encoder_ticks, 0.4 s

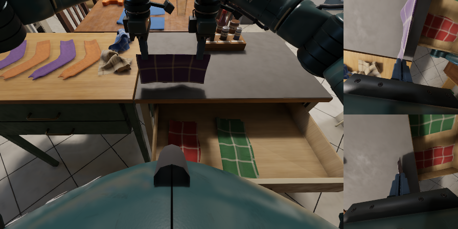R joints 90 13 -76 56 -97 102 -46, 586 -92 889, -1 0 -100, -100 1 1, 2. L joints 101 12 -101 55 104 -90 -49, 588 91 888, -1 -1 -100, -100 2 1, 2. Torso joints 260. Base. Head 0 52. Camera 106 1 1181, 61 0 -79, 0 -100 0
3074,2194,1178,2689,942,3205,1520,2,3203,2188,904,2674,3236,1023,1487,2,260,0,0,2048,2048,2640

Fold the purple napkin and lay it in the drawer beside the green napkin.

3074,2188,1176,2678,941,3204,1516,3,3200,2188,903,2668,3236,1023,1481,3,260,-26,-27,2048,2049,2640
